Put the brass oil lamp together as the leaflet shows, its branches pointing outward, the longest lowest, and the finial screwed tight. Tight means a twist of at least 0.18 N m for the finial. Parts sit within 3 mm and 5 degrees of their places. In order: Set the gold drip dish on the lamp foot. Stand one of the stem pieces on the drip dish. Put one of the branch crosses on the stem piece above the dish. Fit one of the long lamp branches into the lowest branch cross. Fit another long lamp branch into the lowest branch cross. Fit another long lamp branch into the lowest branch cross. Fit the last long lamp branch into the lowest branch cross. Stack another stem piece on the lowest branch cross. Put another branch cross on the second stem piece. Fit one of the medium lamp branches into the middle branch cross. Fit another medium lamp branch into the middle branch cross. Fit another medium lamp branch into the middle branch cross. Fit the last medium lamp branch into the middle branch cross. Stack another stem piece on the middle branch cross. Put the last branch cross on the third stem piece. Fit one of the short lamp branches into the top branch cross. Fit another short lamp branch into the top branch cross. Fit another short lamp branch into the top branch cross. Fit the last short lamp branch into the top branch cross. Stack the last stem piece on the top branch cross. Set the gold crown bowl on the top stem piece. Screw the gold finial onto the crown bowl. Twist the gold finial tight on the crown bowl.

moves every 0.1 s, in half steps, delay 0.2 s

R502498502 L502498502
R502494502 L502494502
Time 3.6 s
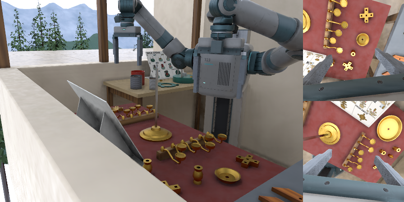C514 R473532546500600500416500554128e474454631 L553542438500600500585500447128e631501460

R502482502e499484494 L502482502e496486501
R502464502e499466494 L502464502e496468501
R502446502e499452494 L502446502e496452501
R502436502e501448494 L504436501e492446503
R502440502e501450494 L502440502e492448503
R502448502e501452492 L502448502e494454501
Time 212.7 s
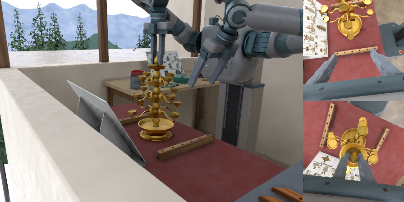C514 R508528519500600500575500433027e487444600 L547540468472588540581499558100e649493432

R500498502500500500500
hold
hold
hold
R501498504
hold
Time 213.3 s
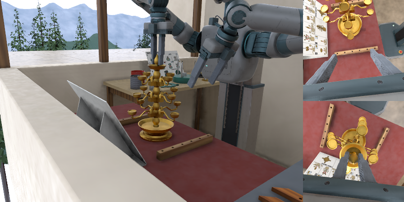C514 R508528519500600500574500433027e487444600 L546540468472588540581499558100e649493432

hold
hold
R501498504500500500517
hold
hold
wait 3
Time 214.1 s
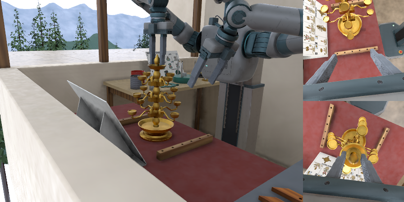C514 R508528519500600500574500433044e487444600 L546540468472588540581499558100e649493432

R500472500498500500526
R498442498
R490412512498494502500
R481406533500486502500
R469428559500472500500
R457462579500462500500
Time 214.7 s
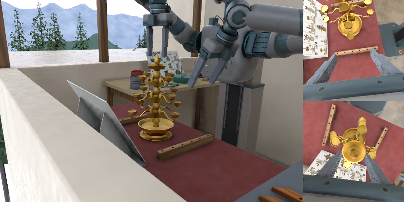C514 R507517520499600499576500434070e488441602 L546540468472588540581499558100e649493432

R449488591500458500500e462520585
R448498595500456500500e463524587
R450498595500456500500
R451498592502456500500
R451498592502456500500
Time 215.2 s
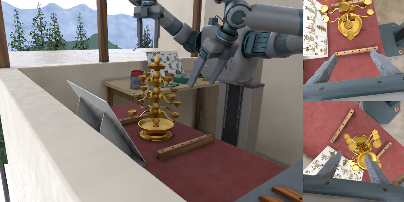C514 R495510539500600498593500463070e481443625 L546540468472588540581499558100e649493432

R453500588502458500500
R459500577500464500500
R467498560500474500500e490522552
R481498537502484500500
hold
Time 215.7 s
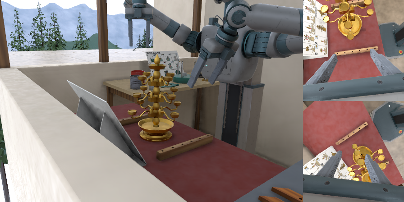C514 R485510557500600498600500493070e475451643 L546540468472588540581499558100e649493432

hold
hold
hold
hold
hold
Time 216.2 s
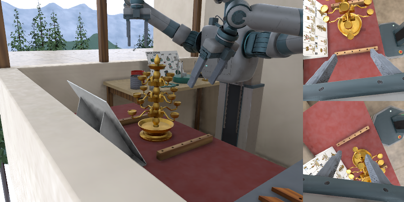C514 R484510559500600499600500496070e475451644 L546540468472588540581499558100e649493432

hold
R503498504
hold
hold
hold
